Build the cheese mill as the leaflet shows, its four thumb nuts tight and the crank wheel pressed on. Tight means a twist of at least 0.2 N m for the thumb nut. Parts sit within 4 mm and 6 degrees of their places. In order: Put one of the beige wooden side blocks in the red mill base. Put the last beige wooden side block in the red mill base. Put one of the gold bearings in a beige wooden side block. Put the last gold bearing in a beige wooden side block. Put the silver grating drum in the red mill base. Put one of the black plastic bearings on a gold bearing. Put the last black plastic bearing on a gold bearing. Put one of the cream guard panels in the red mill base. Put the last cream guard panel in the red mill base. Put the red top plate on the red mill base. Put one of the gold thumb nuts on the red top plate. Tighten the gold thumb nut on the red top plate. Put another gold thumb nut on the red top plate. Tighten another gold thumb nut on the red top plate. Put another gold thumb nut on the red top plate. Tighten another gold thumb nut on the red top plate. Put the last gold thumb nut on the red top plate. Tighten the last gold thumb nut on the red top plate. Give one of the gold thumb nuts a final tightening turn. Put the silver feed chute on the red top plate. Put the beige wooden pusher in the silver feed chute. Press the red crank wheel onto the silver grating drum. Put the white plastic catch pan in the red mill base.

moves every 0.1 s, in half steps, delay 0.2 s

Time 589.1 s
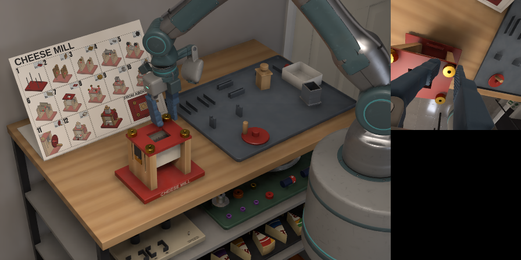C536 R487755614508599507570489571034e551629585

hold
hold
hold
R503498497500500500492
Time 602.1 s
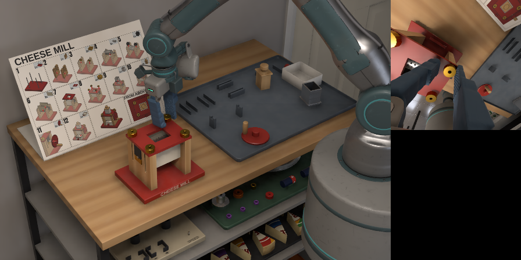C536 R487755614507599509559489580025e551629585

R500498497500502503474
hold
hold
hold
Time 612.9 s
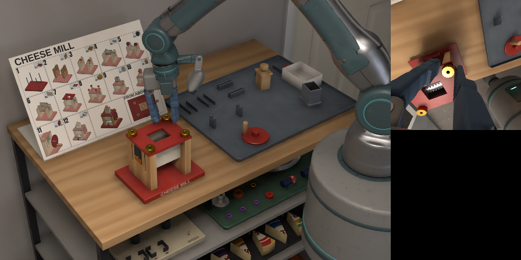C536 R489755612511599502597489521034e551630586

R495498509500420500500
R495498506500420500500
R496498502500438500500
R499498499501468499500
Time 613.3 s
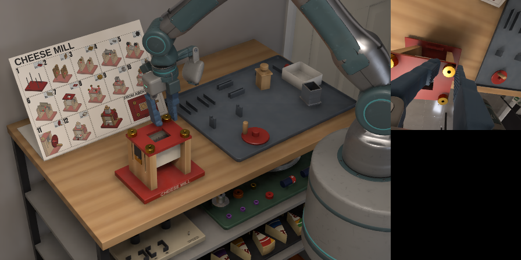C536 R488755614508599506575489566034e551629585

hold
hold
hold
hold
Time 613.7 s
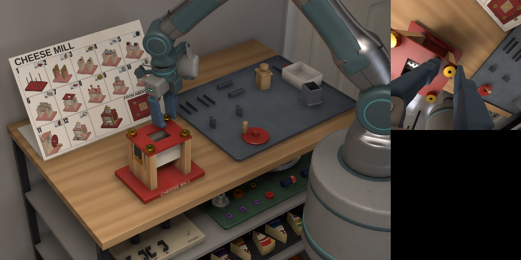C536 R487755614507599509559489580034e551629585

R503498498500502500492
hold
R500498497
hold
R500498497500500503474
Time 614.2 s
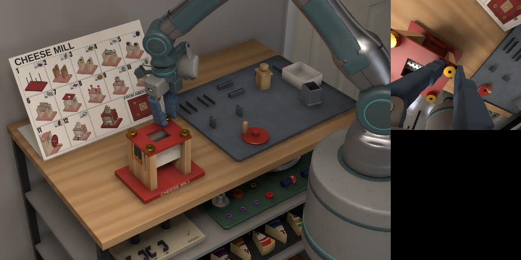C536 R487755614508599509559488580026e551629585

hold
hold
hold
R502498499500502500500
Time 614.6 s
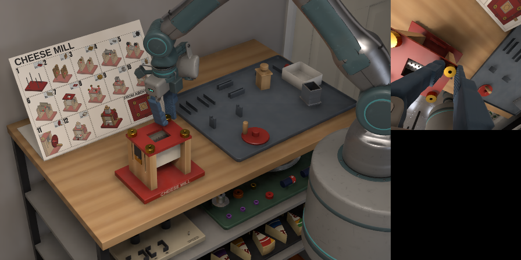C536 R487755614507599509559489580025e551629585

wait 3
R505498496500526500500
R508498494500552500500
R507496493500564500500
R507496493500564500500
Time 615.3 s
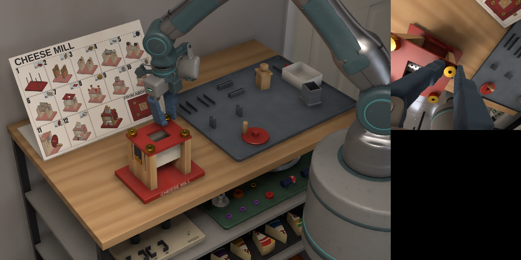C536 R487755613508599507572489569025e551629585

R506498492500564500500
R505498491500564500500
R504498491500564500500
R505498491500564500500
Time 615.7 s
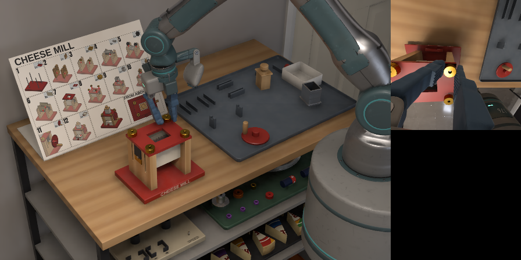C536 R488755612511599503595489529025e551630586

R503498492500562500500
R502498492500562500500
R501498492500562500500
R500498492500564500500
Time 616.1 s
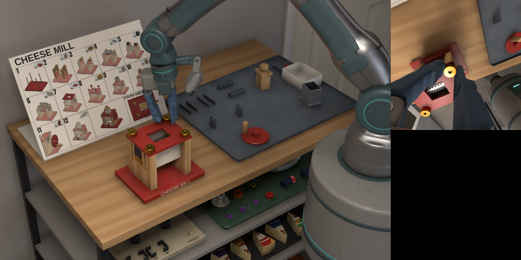C536 R488755611511599498598489484025e550630587

R499498492500564500500
R499498494500562500500
R499498494500562500500
R498498494500562500500
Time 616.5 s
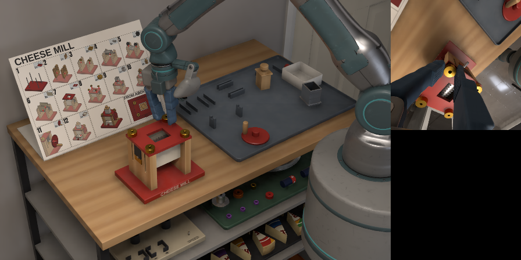C536 R487755609509599494581489442025e551630587

R497498494499562501500
R497498495499564502500
R496498495500564500500
R497498496500562500500
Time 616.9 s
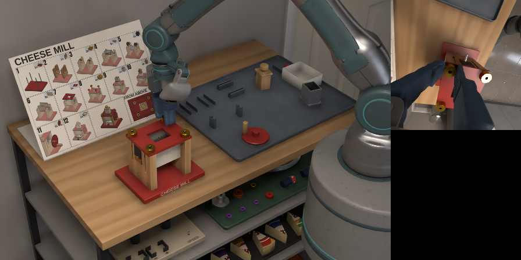C536 R486755608505599490547489413025e552630588

R497498497500562500500
R497498497500564500500
R496496498500564500500
R496496498500562500500
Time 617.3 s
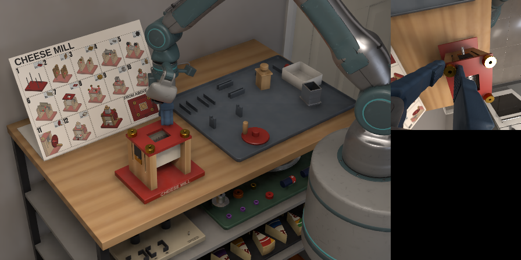C536 R484755608500599489503489401025e552629588

R496498500500562500500
R496498501500562502500
R496496501501564502500
R496496502500564500500
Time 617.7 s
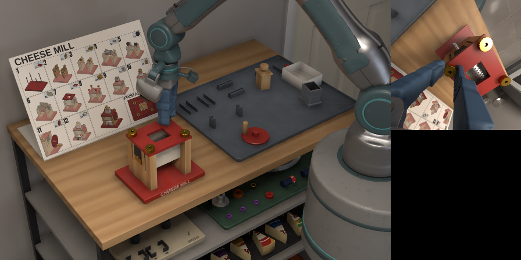C536 R483755608495599490460489409025e553628588

R497496502500562500500
R498496504500562500500
R499496504500564500500
R499496504500564500500
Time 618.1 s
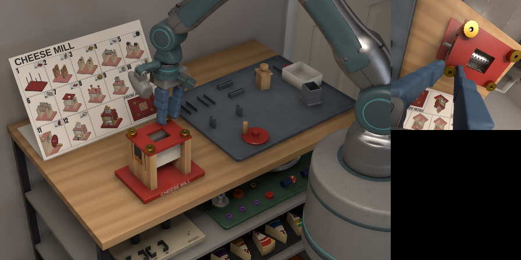C536 R482755609492599493423489437025e554628587

R500496504500562500500
R500496504500562500500
R501496504500562500500
R503496505500564500500
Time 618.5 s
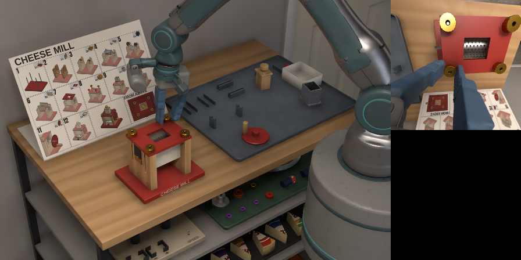C536 R481755611490599498403489477025e555627587

R504496504500564500500
R504496504500562500500
R505496505502562500500
R505496505502564499500
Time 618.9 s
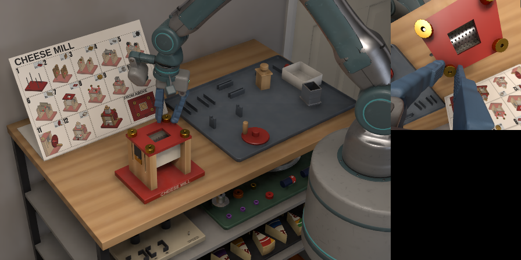C536 R481755612489599502403489522025e555627586

R506496504500564500500
R506496503500562500500
R508496504500562500500
R508496503500564500500
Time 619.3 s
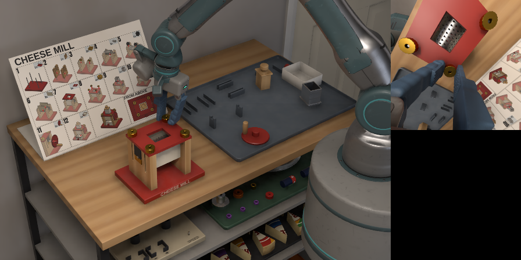C536 R482755614492599507423489563025e554627585

R507498504500564500500
R508498503500562500500
R508498502500562500500
R508496501500560500500
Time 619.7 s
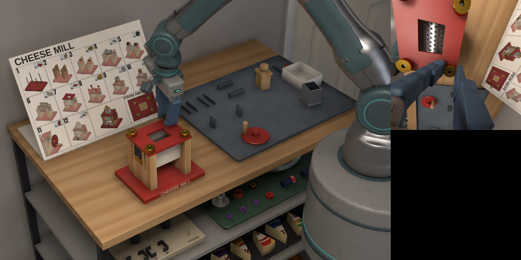C536 R483755614496599510459489590025e553627585

R506496500500538500500
hold
hold
hold
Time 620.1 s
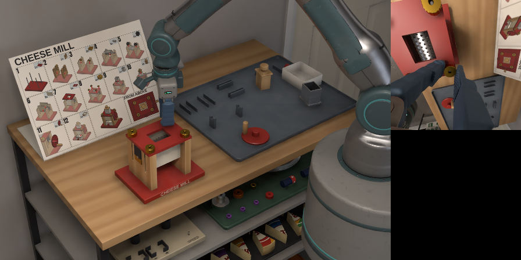C536 R484755615499599511485489598025e553628585

R502496500500500500514
R502496500500500500509
hold
hold
hold
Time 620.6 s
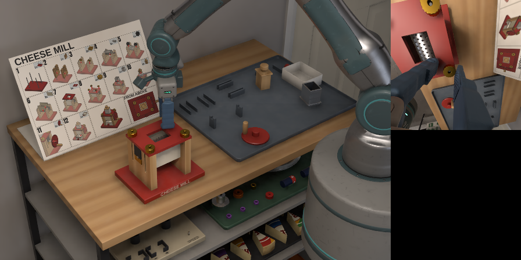C536 R484755615499599511485489598035e553628585

hold
R502498500
R502498504
R500498504500484500500
R496498502500452500500
R492498497500428502500
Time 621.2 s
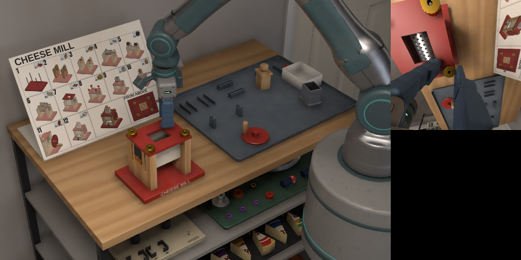C536 R484755615499599511484489598034e553628585

R493498494499420502500
R495496491500420500500
R495496492502420501500
R495496491500420503500
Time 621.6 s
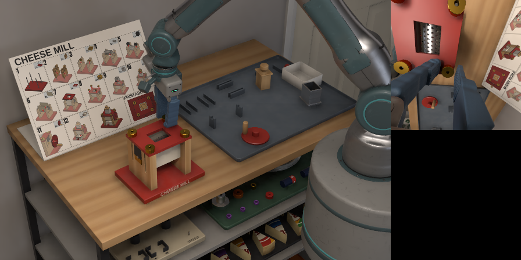C536 R482755614494599509439490579034e553628585

R498496489499420501500
R499496488500420500500
R498496487500420500500
R500496487500420500500
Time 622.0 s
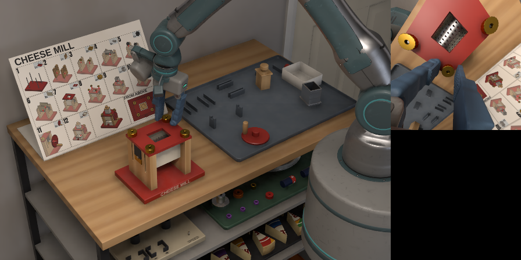C536 R480755613490599504406489533034e554627586

R504498487498420500500
R506498488498420502500
R506496489500420502500
R507496490500420500500
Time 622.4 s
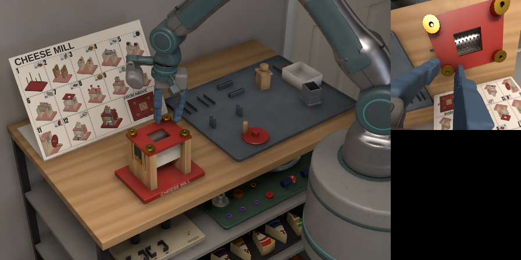C536 R480755610490599498404489476034e554627587

R509496489500420500500
R513498491500420500500
R514498493500420500500
R515498493500420500500
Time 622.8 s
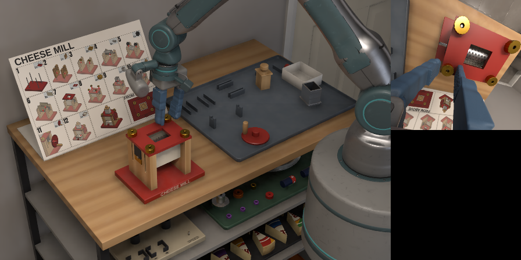C536 R481755608492599492433489427034e554628587

R516498495500420500500
R516498497500420500500
R515498500500420500500
R514496500500420498500
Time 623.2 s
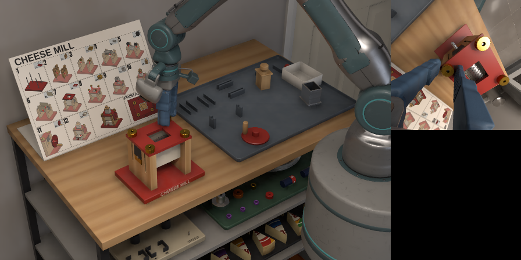C536 R484755607498599490484489402034e553629587

R514498500500420498500
R514498502500422500500
R515498505500422500500
R513496506500420500500
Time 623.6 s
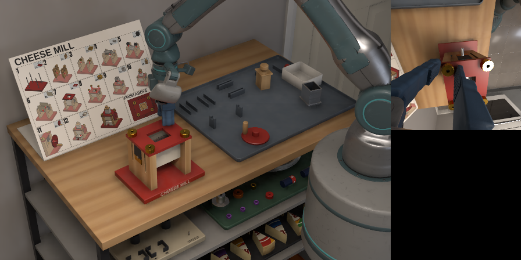C536 R486755607504599490540489409034e552629587

R512498508500420500500
R508498510500420500500
R509498511500420500500
R506496510500420500500
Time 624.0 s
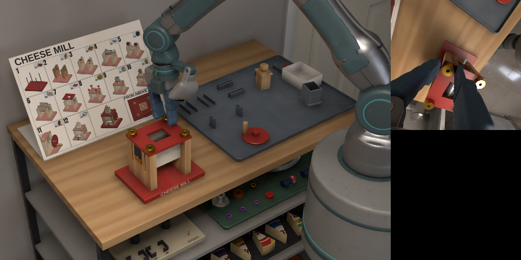C536 R488755609509599494583489445034e551630587

R507496510500420500500
R503498512502422499500
R501500512502422500500
R500498512500420500500
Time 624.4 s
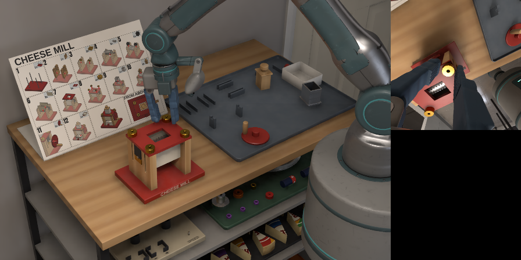C536 R489755611511599499599489500034e551630586

R499498508500420500500
R496498507502420501500
R493498505502420501500
R495498504500438500500
